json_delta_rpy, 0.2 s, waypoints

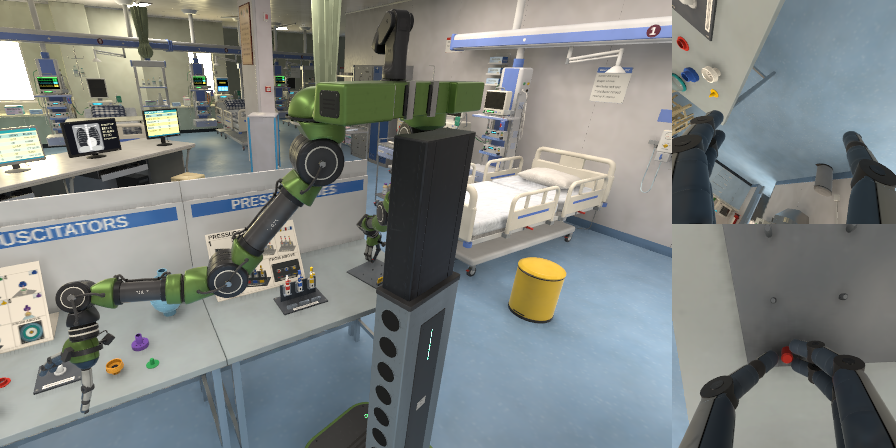R 508 -525 790, 0 0 -100, -4 100 0, 12, tips 0 -15 146, 12 14 147, -12 15 147. L 320 820 987, 18 44 -88, -89 -30 -34, 126, tips 0 75 145, 12 -73 147, -12 -73 147. Base. Camera -603 794 1717, 67 -63 -39, -68 -73 2

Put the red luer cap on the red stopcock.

{"right": {"position": {"x": -0.5, "y": -0.2, "z": -2.9}, "rotation": {"roll": -0.2, "pitch": -0.3, "yaw": 0.3}, "grip": 0.04, "thumb": {"thumb_x": 0.0, "thumb_y": 3.4, "thumb_z": -0.2}, "index": {"index_x": 0.0, "index_y": -3.8, "index_z": -0.1}, "middle": {"middle_x": 0.0, "middle_y": -2.1, "middle_z": -0.1}}, "left": {"position": {"x": -0.4, "y": 0.5, "z": -0.3}, "index": {"index_x": 0.0, "index_y": -0.1, "index_z": -0.1}, "middle": {"middle_x": 0.0, "middle_y": -0.1, "middle_z": -0.1}}, "base": {"forward": 0.4, "left": 0.3, "turn_left": 0.0}}
